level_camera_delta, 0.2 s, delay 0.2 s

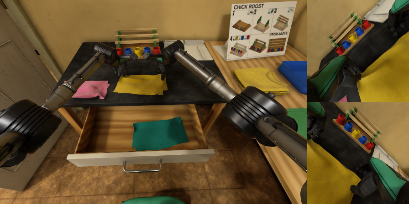R 46 455 581, 0 100 2, -17 -2 99, 49, tips 15 14 124, 21 79 125, 4 79 125, -12 79 122, -28 80 109. L -154 457 572, 0 100 2, -7 2 -100, 0, tips 15 -45 122, 20 -57 126, 4 -54 124, -12 -50 121, -27 -51 110. Base. Head -3 42. Camera 1280, 1 76 64, 100 -1 0

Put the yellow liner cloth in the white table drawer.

R498495498500500500501t500499500i500501500m500501501r500500500l501502500 L500500500t503478489i499519492m500504498r500499500l500500500 B500500500
